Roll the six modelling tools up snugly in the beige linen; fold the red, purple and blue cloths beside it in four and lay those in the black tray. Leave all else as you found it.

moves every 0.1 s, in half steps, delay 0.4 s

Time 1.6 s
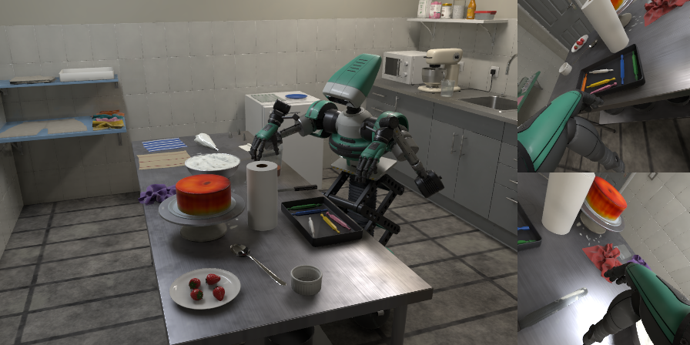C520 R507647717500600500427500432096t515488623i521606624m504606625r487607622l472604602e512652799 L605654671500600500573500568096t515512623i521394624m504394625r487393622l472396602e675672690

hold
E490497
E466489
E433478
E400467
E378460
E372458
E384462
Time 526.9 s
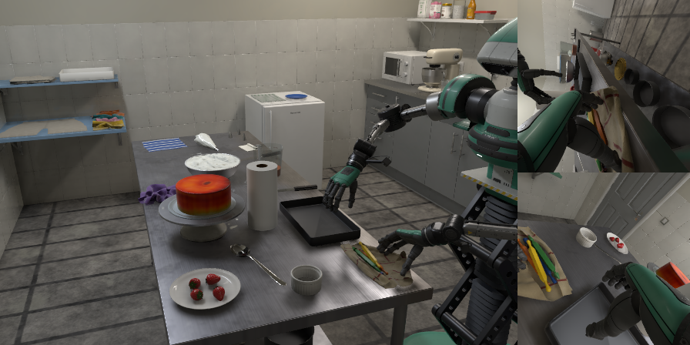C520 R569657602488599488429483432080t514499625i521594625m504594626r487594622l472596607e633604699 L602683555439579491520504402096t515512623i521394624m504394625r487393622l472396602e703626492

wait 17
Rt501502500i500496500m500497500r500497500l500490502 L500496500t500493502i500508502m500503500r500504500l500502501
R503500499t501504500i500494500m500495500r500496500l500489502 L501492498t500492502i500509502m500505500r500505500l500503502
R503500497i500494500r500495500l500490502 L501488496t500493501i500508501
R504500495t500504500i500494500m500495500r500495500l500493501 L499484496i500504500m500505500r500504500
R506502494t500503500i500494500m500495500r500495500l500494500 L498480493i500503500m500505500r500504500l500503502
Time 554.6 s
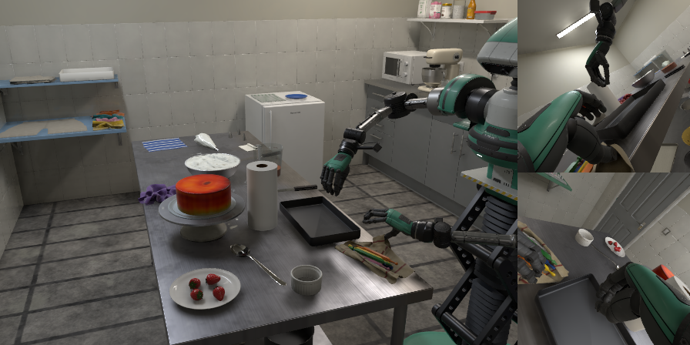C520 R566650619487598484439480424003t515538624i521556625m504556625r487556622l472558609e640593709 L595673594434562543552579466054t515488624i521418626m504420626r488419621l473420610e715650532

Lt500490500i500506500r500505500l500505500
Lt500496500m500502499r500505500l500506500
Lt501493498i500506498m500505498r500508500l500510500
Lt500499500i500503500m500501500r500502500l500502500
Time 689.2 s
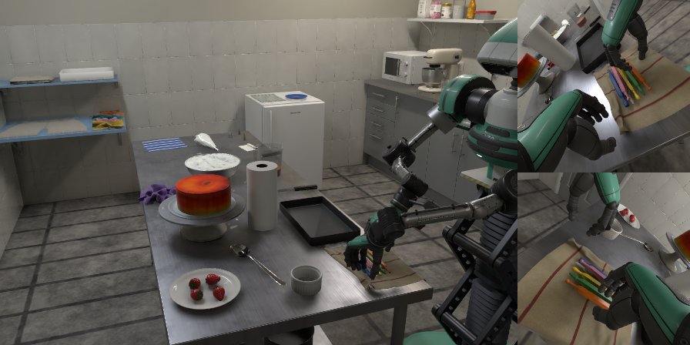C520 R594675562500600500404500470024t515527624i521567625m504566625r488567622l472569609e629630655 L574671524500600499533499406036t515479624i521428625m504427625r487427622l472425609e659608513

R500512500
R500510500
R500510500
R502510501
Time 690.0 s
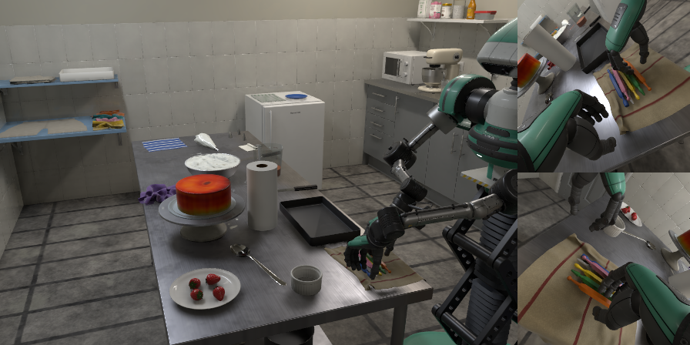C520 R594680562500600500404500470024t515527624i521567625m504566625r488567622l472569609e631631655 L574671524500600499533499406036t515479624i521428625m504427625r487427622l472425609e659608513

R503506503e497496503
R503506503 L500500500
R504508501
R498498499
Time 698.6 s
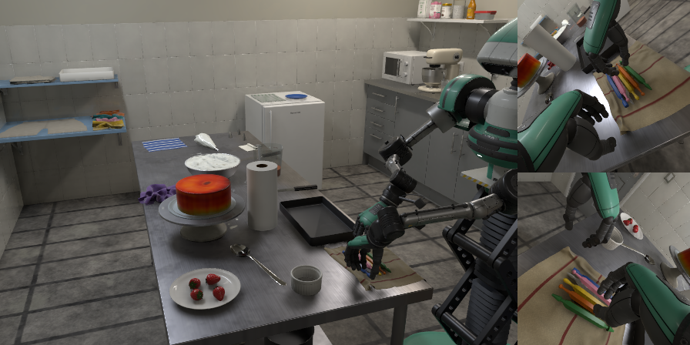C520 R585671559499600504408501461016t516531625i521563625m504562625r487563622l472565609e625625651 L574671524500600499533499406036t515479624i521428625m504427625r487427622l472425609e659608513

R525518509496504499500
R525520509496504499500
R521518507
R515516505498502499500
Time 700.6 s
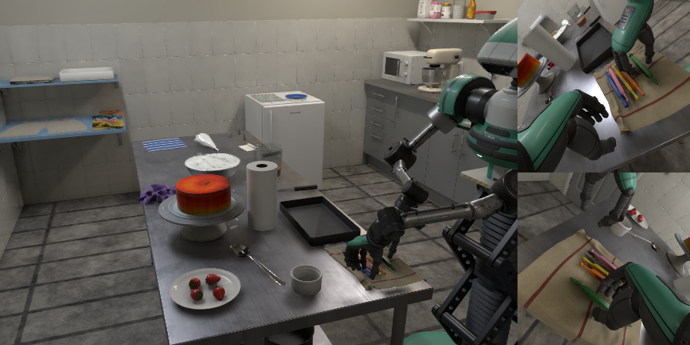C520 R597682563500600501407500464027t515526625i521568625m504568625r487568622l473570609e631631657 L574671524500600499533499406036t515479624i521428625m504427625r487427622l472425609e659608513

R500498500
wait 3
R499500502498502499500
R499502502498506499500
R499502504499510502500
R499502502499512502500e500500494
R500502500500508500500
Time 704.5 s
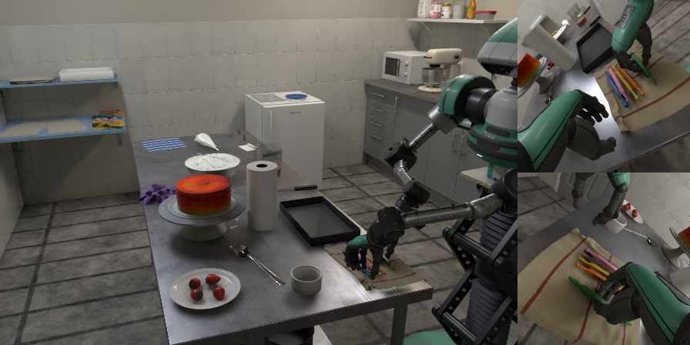C520 R596681563500600500404500471009t515535625i521560626m504559625r488555622l472556609e631631656 L574671524500600499533499406036t515479624i521428625m504427625r487427622l472425609e659608513

R480488495496496518500
R479488493495496520500
R479488493493496521500
R479490493493496521500
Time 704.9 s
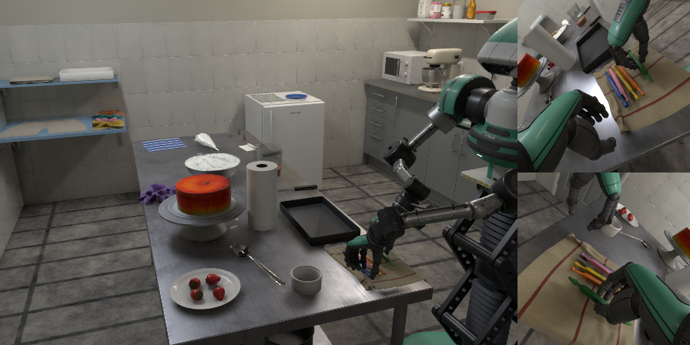C520 R594678563495600498404494471009t515535625i521560626m504559625r488555622l472556609e631631657 L574671524500600499533499406036t515479624i521428625m504427625r487427622l472425609e659608513

R479492493493496519500
R481496493493494519500
R482502496493494519500
R486504497494494517500
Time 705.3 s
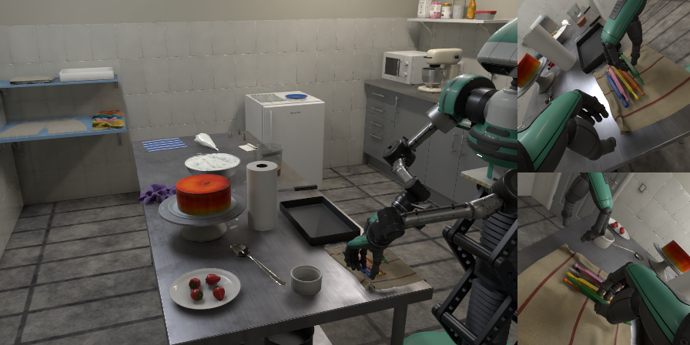C520 R589675562480598493407479469009t515535625i521559625m504559625r488555622l472556609e631631658 L574671524500600499533499406036t515479624i521428625m504427625r487427622l472425609e659608513

R489504496495496515500
R491502497495496513500r499500500e498498506
R493500495495496509500
hold
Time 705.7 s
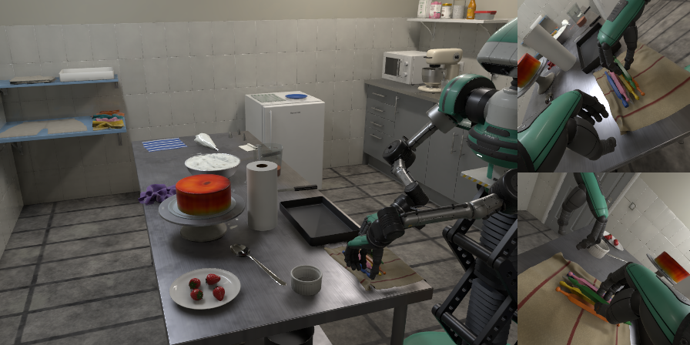C520 R585675560468594488412466466009t515535625i521559625m504559625r488555622l472556609e631631660 L574671524500600499533499406036t515479624i521428625m504427625r487427622l472425609e659608513

R500500500
hold
hold
R501502498503502503500
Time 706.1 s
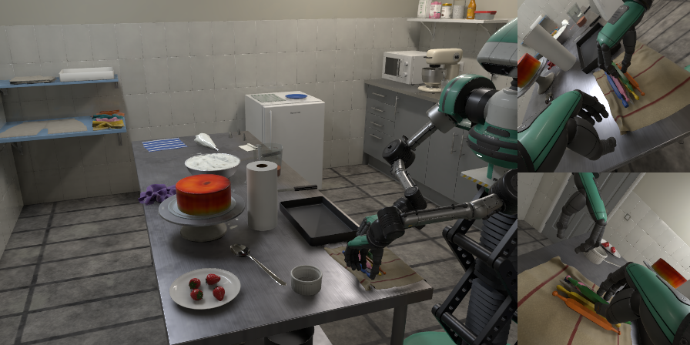C520 R583675559463591485415460466009t515535625i521559625m504559625r487556622l472556609e631631660 L574671524500600499533499406036t515479624i521428625m504427625r487427622l472425609e659608513

R501506496504504506500
R502506494504504506500
R499506496
R499506496503502503500
hold
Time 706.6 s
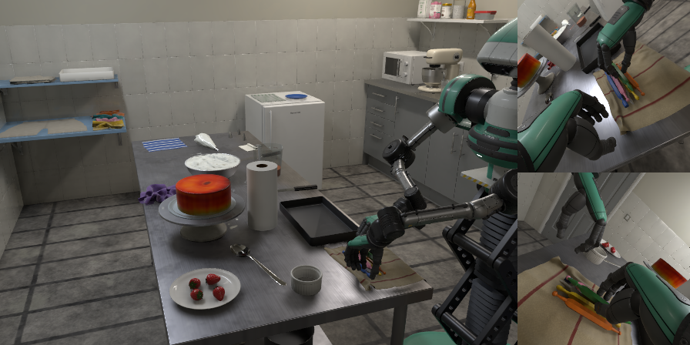C520 R583676559461591486416459466009t515535625i521559625m504559625r487556622l472556609e632631659 L574671524500600499533499406036t515479624i521428625m504427625r487427622l472425609e659608513

R500504500
R500504500
hold
hold
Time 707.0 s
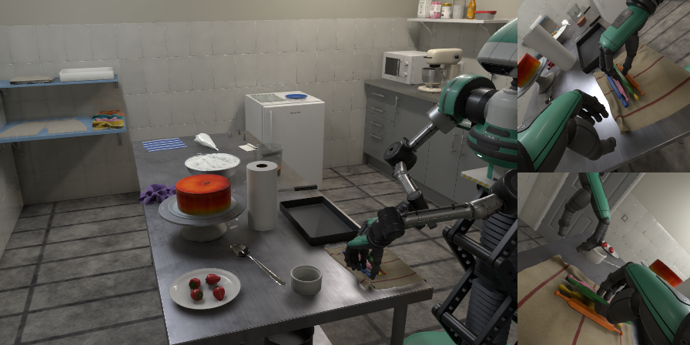C520 R583677558458590489416457467009t515535625i521559625m504559625r487556622l472556609e632632657 L574671524500600499533499406036t515479624i521428625m504427625r487427622l472425609e659608513

R500500500
hold
Rt500506498i500497499
R500500500501500498500t500502500i500499500m500499500
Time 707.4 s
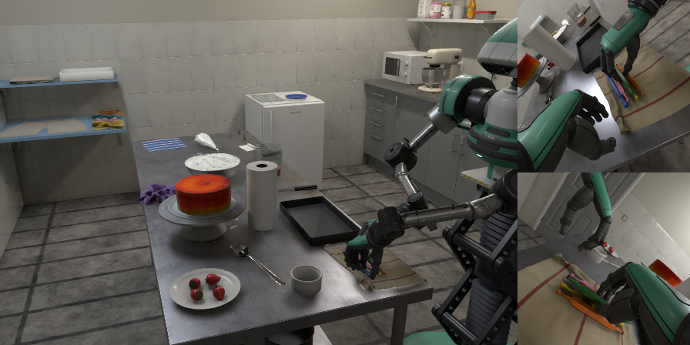C520 R583678558458590489416457467009t515535625i521559625m504559625r487556622l472556609e632632657 L574671524500600499533499406036t515479624i521428625m504427625r487427622l472425609e659608513

Rt500499500i500501500m500501500r500501500l500501500
R498498499t500499500i500501500m500502500r500502500l500502500
R499496497t500497500i500502500m500503500r500503500l500503500
R497496497t500496500i500503500m500503500r500504500l500504500
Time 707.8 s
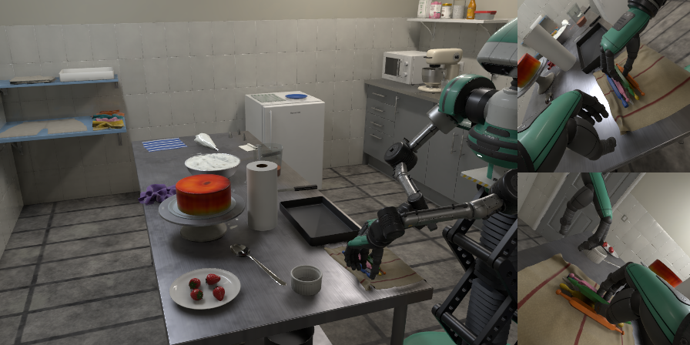C520 R583678558458590489416457467009t515535625i521560626m504559625r487556622l472556609e632632657 L574671524500600499533499406036t515479624i521428625m504427625r487427622l472425609e659608513

R496498499t500495500m500503500r500507500l500507500
Rt500497500m500501500l500507500
Rt501499500r501503500
hold
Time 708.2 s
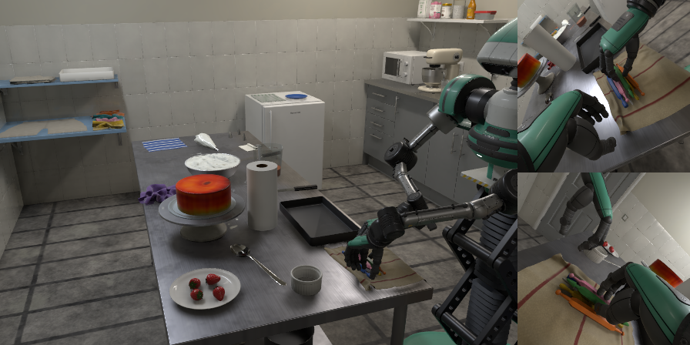C520 R582677558459591489416458466015t514532625i521562626m504562625r487559622l472559609e632632656 L574671524500600499533499406036t515479624i521428625m504427625r487427622l472425609e659608513

hold
R500494500
R500488500498498499500
R500484500
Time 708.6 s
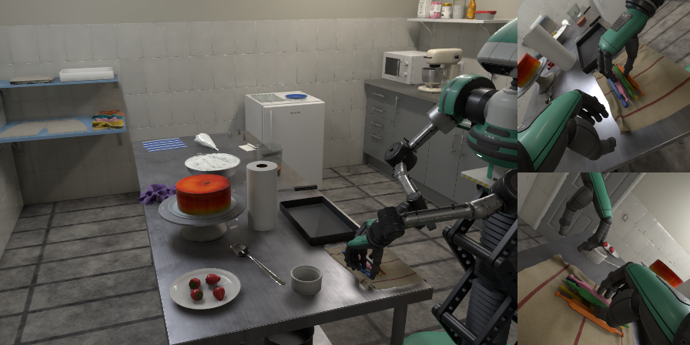C520 R582677558459591489416458466018t515530625i521563626m504563625r487564622l472566609e632632656 L574671524500600499533499406036t515479624i521428625m504427625r487427622l472425609e659608513

R499484502
R502484501
R502486501
hold
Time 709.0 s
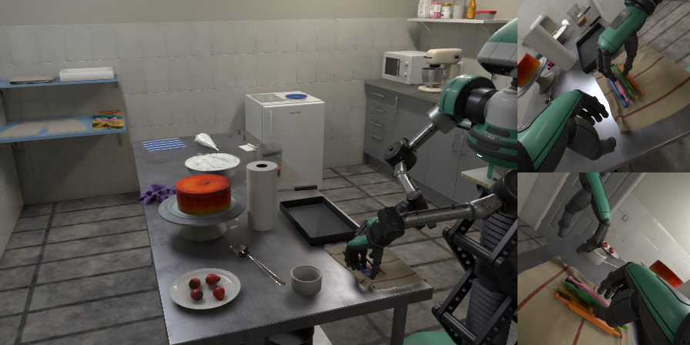C520 R582676558460591488416458466018t515530625i521563626m504563625r488564622l472566609e631632657 L574671524500600499533499406036t515479624i521428625m504427625r487427622l472425609e659608513

R500498500
hold
hold
R498498499502500494500t500499500i500502500m500502500r500501500l500502500
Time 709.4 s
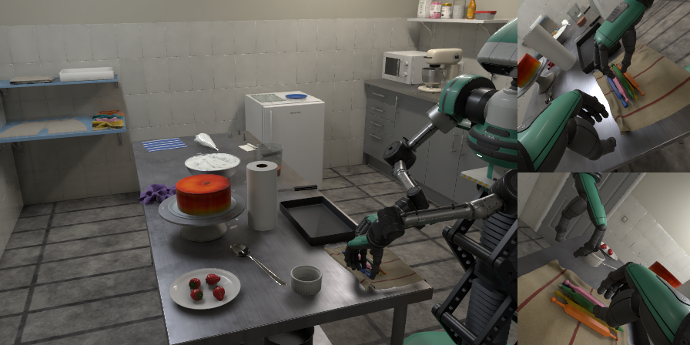C520 R582673558459591488416458466018t515530625i521563626m504563625r488564622l472566609e631631658 L574671524500600499533499406036t515479624i521428625m504427625r487427622l472425609e659608513

R496498499504500489500t500493500i500507500m500508500r500507500l500507500
R494498498504502482500t500488500i500513500m500513500r500510500l500511500
R493500495506502477500t500484500i500516500m500514500r500515500l500515500e484486486
R491500495507502473500t500482500i500517500m500516500r500513500l500517499
R489500494507502473500t500482500i500517500m500518500r500518500l501514499
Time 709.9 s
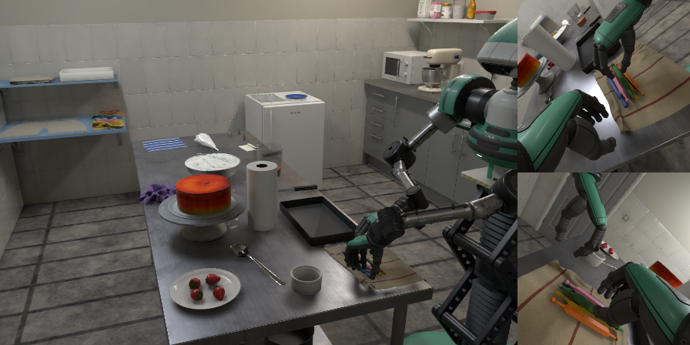C520 R582673558463592489414462465023t515528625i521566626m504566625r488566622l472569610e630631657 L574671524500600499533499406036t515479624i521428625m504427625r487427622l472425609e659608513

R489500494507502475500t500486500i500513500m500515500r500515500l501509498
R491502495507500475500
R493506495505500479500r500504499l500504499
R494512498506500483500l499504499
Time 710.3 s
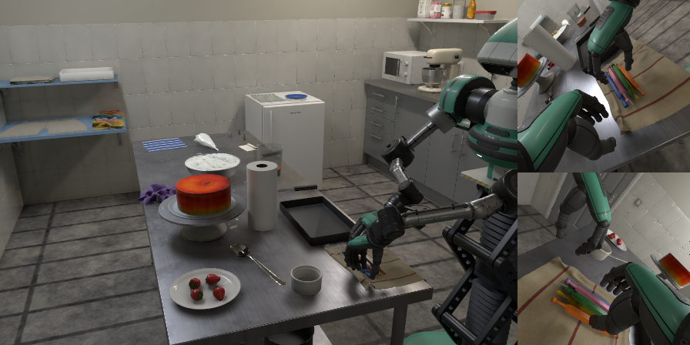C520 R581674557482598495408482466070t515505625i521590626m504589626r488588622l472590609e628628653 L574671524500600499533499406036t515479624i521428625m504427625r487427622l472425609e659608513

R496512499505500487500l500502499
R498508499503500491500l500501500
hold
hold
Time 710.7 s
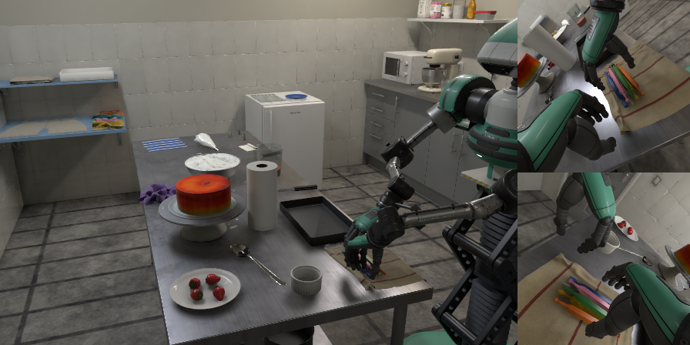C520 R580675556496600499406496465080t515499625i521594626m504595625r488594621l472595607e626626649 L574671524500600499533499406036t515479624i521428625m504427625r487427622l472425609e659608513

R500500500500500500500
hold
Ri500499500m500497500r500497500
R500506500t500502500i500497500l500498501
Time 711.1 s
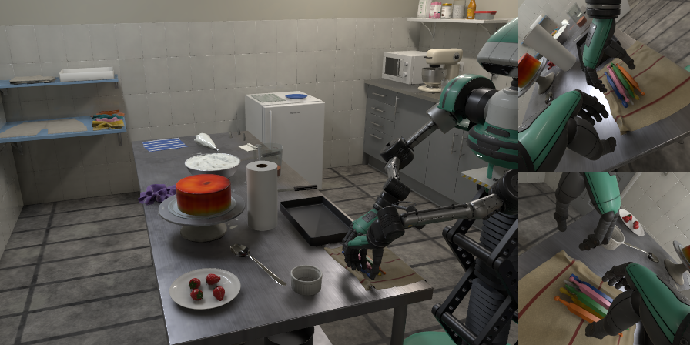C520 R580677556500600500406500465080t515499625i521594626m504595625r487595621l472596607e626626648 L574671524500600499533499406036t515479624i521428625m504427625r487427622l472425609e659608513

R500512500
R503518499l500498501
R503516499t500498500i500501500
R501514498t500503500i500499500m500498500
R501510498t500499500i500500499m500499500
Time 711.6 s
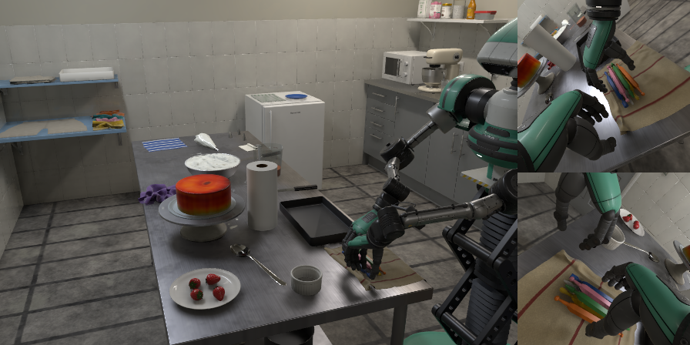C520 R580678556500600500406500465076t515501625i521592626m504592625r488592621l472595607e626626648 L574671524500600499533499406036t515479624i521428625m504427625r487427622l472425609e659608513

R500508500t500502500
R499508502i500499500
Rt500506500i500497501m500498500
Rt500500499i500500501m500501500
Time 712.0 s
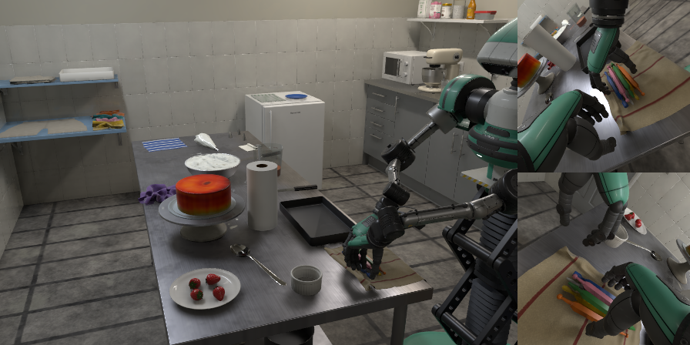C520 R580681556500600500406500465074t515502625i521591626m504591625r488592621l472594608e627627647 L574671524500600499533499406036t515479624i521428625m504427625r487427622l472425609e659608513

Rt500501500i500497500m500499500r500495500l500495502
Rt500497500i500502500m500501500r500500501l500499500
Rt500501500i500500499m500499500r500499500l500499500
R502500501t500503500i500501500r500496500l500497500
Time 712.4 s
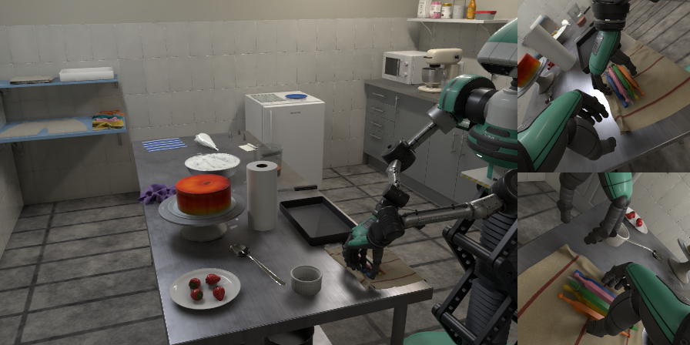C520 R580682556500600500406500465070t515505625i521590626m504590625r488592621l472594608e627628647 L574671524500600499533499406036t515479624i521428625m504427625r487427622l472425609e659608513

R504500501500498500500t500508500i500497500m500498500
R506500502t500498500i500499500m501500500r500501500l499504499
R506498502t500498500l499506498
Ri500501500l499506498
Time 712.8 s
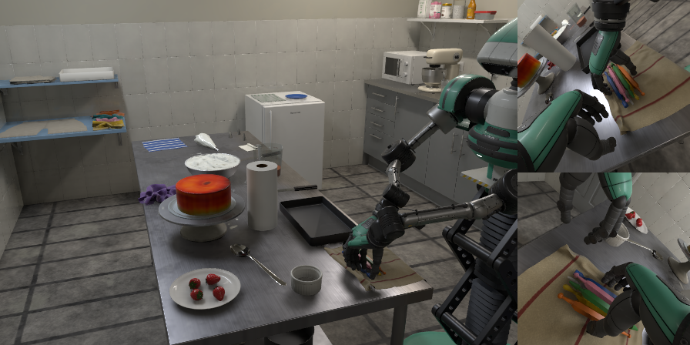C520 R580682556500600500406500465070t515504625i521590625m504590625r488589622l473587610e627628647 L574671524500600499533499406036t515479624i521428625m504427625r487427622l472425609e659608513

R504500499
R506500500m499500500l500501500
hold
R503498503
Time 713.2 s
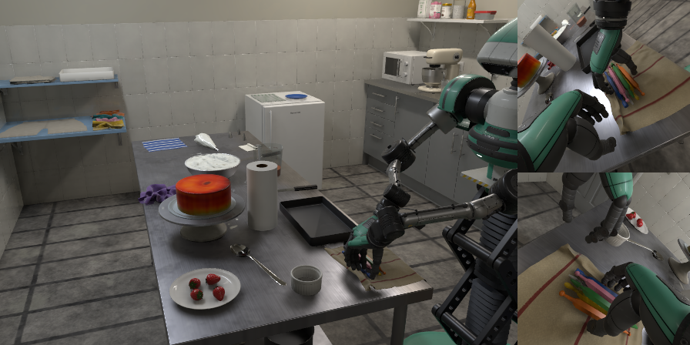C520 R581682556500600500406500465070t515505625i521589625m505590625r488589622l472590609e627628648 L574671524500600499533499406036t515479624i521428625m504427625r487427622l472425609e659608513

R503498503
R504498501
R504498501
R506500502
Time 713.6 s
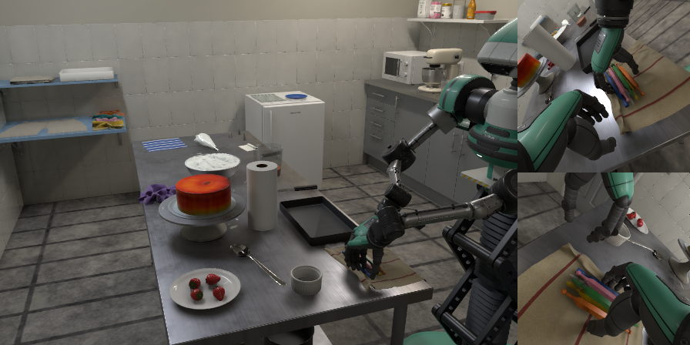C520 R581682557500600500407500464070t515505625i521589626m504590625r488590622l472591608e627628648 L574671524500600499533499406036t515479624i521428625m504427625r487427622l472425609e659608513

R506500502
hold
hold
hold
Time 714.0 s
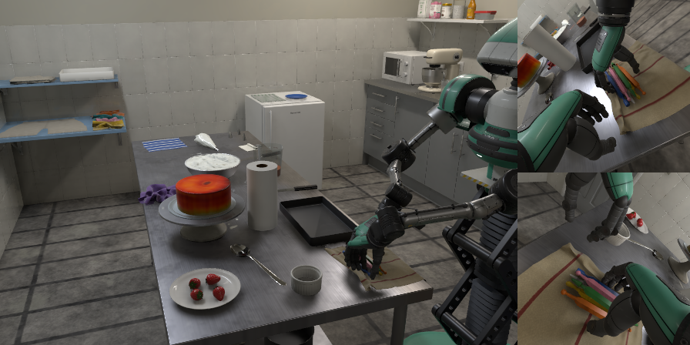C520 R582682557500600500406500465070t515505625i521589626m504590625r488590622l472591609e628628649 L574671524500600499533499406036t515479624i521428625m504427625r487427622l472425609e659608513

hold
hold
R502500501
R504500501500502500500
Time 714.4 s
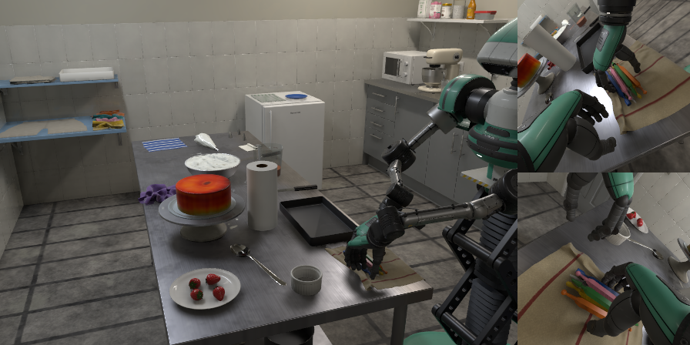C520 R583682557500600500407500465070t515505625i521589626m504590625r488590622l472591609e628628649 L574671524500600499533499406036t515479624i521428625m504427625r487427622l472425609e659608513

R505500504
R505500504500502500500e497496503
R503502503500504500500
R501500503
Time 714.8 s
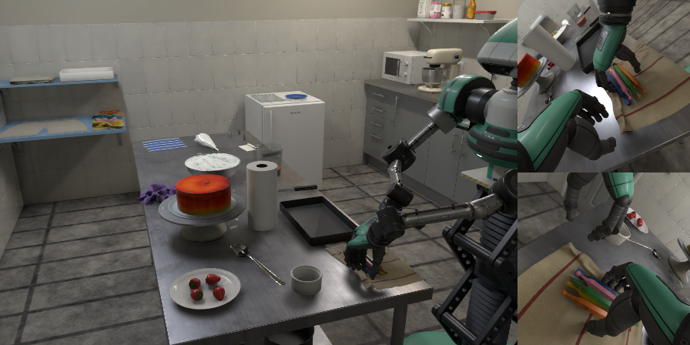C520 R583682557500600500406500465070t515505625i521589626m504590625r488590622l472591609e628628649 L574671524500600499533499406036t515479624i521428625m504427625r487427622l472425609e659608513

R503502503500502500500
R503502503500502500500
R506502502
R506500502500504500500
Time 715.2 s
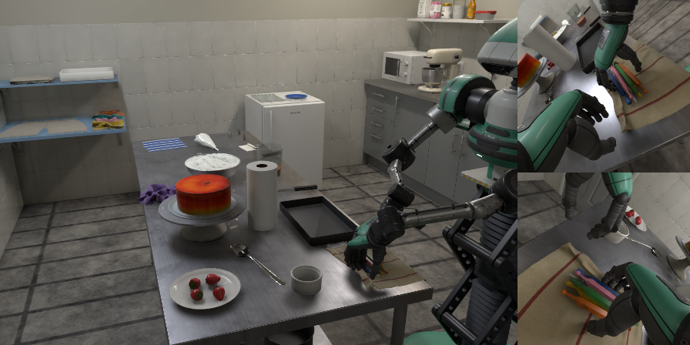C520 R584682558500600500406500467070t515505625i521589626m504590625r488590622l472591609e628628649 L574671524500600499533499406036t515479624i521428625m504427625r487427622l472425609e659608513

R505500504m501499500
R503498503
Rm500499500
hold
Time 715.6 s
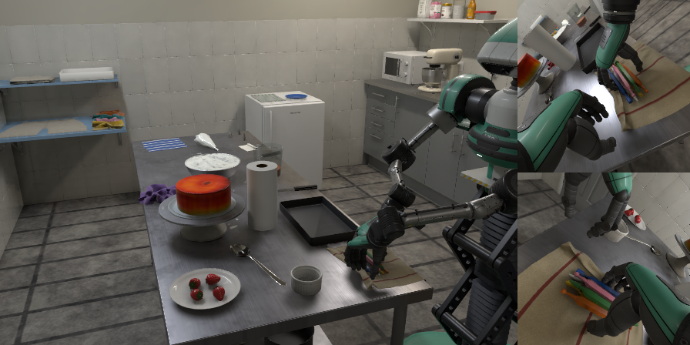C520 R585682558500600500405500469070t515505625i521589626m504590625r488590622l472591609e628629650 L574671524500600499533499406036t515479624i521428625m504427625r487427622l472425609e659608513

R502500501
R502500501500502500500
hold
hold
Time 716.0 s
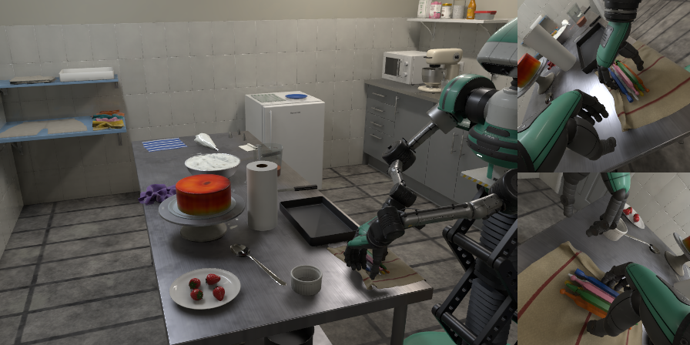C520 R585682559500600500405500469070t515505625i521589626m504589625r488590622l472591609e628629650 L574671524500600499533499406036t515479624i521428625m504427625r487427622l472425609e659608513

hold
R498500499t500496500i500504500m500504500r500504500l500504498
R496500499t500490500i500510500m500510500r500510500l500508496
R496500499t500486499i500511500m500515500r500511500l501508497
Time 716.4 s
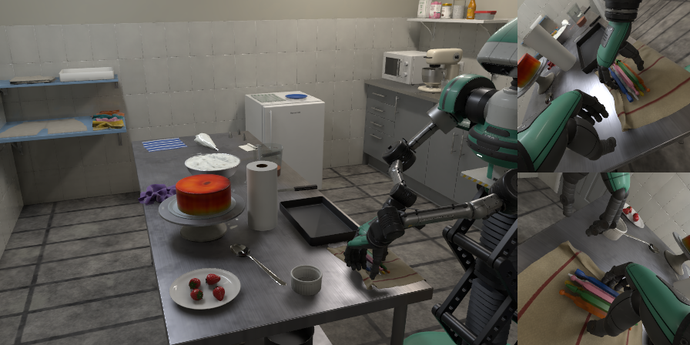C520 R585682559500600500405500470070t515505625i521589626m504589625r488590622l472591609e628629650 L574671524500600499533499406036t515479624i521428625m504427625r487427622l472425609e659608513

R497498497r500509500
R497498497i500505499m500505500r500506500l499507496
R496498499
R496500499
R496500499l500500501
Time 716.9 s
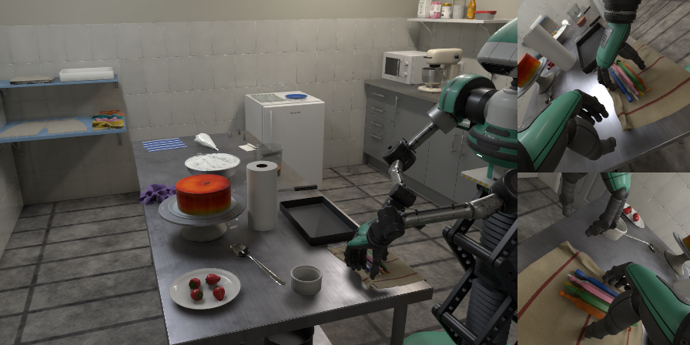C520 R584683559500600500405500470094t515492624i521600626m504602626r487600622l473597606e628629649 L574671524500600499533499406036t515479624i521428625m504427625r487427622l472425609e659608513

R496498499
R496498499
R497498497l500501499
R497500497
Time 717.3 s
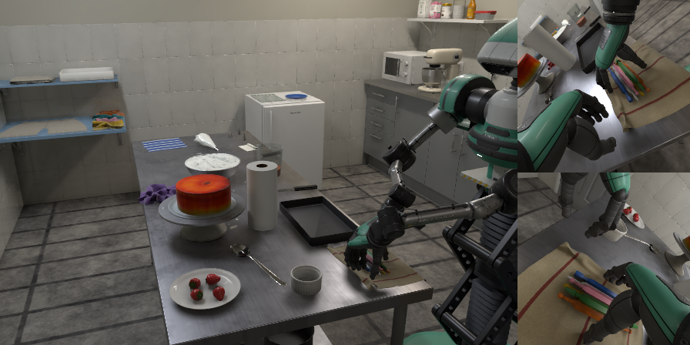C520 R583683558500600500405500470096t515490624i521604625m504604626r487604622l472603603e628629649 L574671524500600499533499406036t515479624i521428625m504427625r487427622l472425609e659608513

Rl500501499
R498500499l500501500
hold
hold
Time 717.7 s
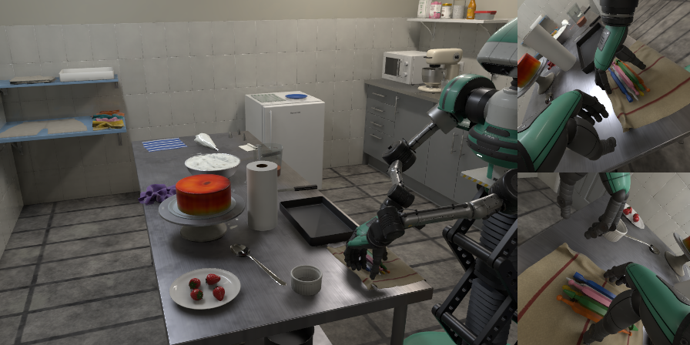C520 R583682558500600500405500470096t515490624i521604625m504604626r487604622l472602603e628628648 L574671524500600499533499406036t515479624i521428625m504427625r487427622l472425609e659608513

hold
R500496500
R500490500
R500484500
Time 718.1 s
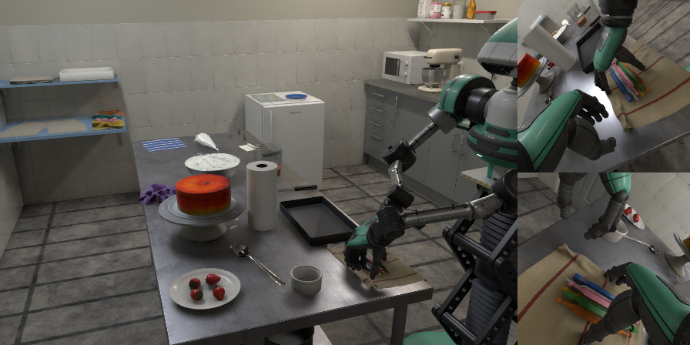C520 R582683557500600500405500470096t515490624i521604625m504604626r487604622l472603603e628628648 L574671524500600499533499406036t515479624i521428625m504427625r487427622l472425609e659608513

R500480500
R500478500501498498500
R499474502501496498500
R497470503500492500500
R492468504500488500500
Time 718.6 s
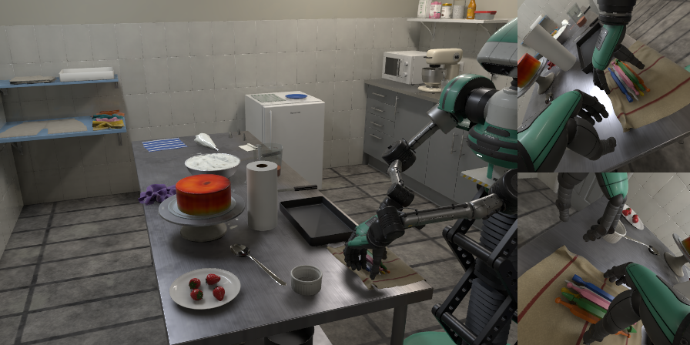C520 R582680557500600500405500470096t515490624i521604625m504604626r487604622l472603603e627628648 L574671524500600499533499406036t515479624i521428625m504427625r487427622l472425609e659608513

R489474507500482500500
R487478506500478500500
R490488505500484500500
hold
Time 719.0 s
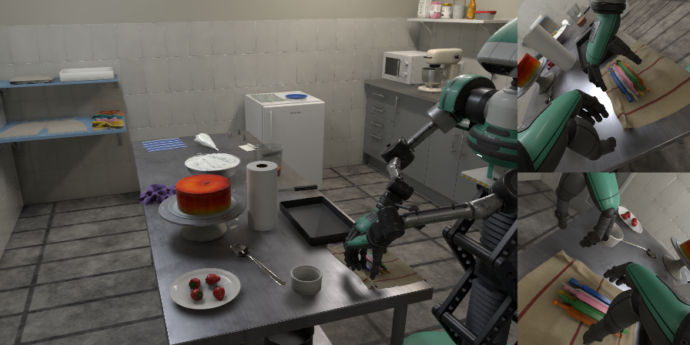C520 R582674558500600500406500465096t515490624i521604625m504604626r487604622l472603603e626626650 L574671524500600499533499406036t515479624i521428625m504427625r487427622l472425609e659608513

hold
R495498507500486500500t500505501i500495501m500498500r500498500l500498501
R488494515499472502500t500510501i500489501m500492500r500492500l500494503e489482532
R483492517497466501500t500513500i500487500m500489499r500489500l500492504
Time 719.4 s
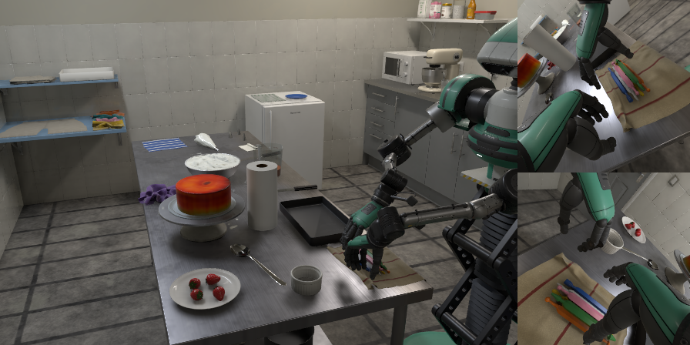C520 R580671559500600500411500455096t515490624i521604625m504604626r487604622l472603603e624624653 L574671524500600499533499406036t515479624i521428625m504427625r487427622l472425609e659608513

R482492515498466499500t500511500i500489500m500489500r500489500
R480494514501466498500t500510500i500490500m500488500r500489500l500493503
R479494512500466500500t500512500i500488500m500488500r500489500l500490502
R478494514500466500500t500513500i500489500m500488500r500488500l500489502
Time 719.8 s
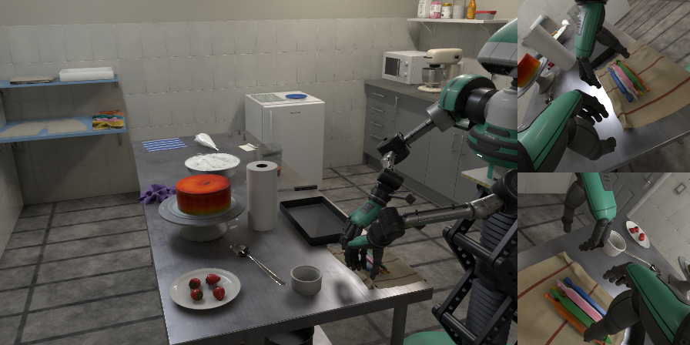C520 R578670560499600500417500444085t515497625i521595626m504599626r487599622l472599605e622621657 L574671524500600499533499406036t515479624i521428625m504427625r487427622l472425609e659608513

R478494514500466500500t500510500i500489500m500488500r500488500l500489500
R478494515500466500500t500507500i500495500m500495500r500494500l500489500
R480494514500466500500t500502500i500496500m500495500r500495500l500495500
R478492514498466499500t500503500m500497500r500497500l500496500
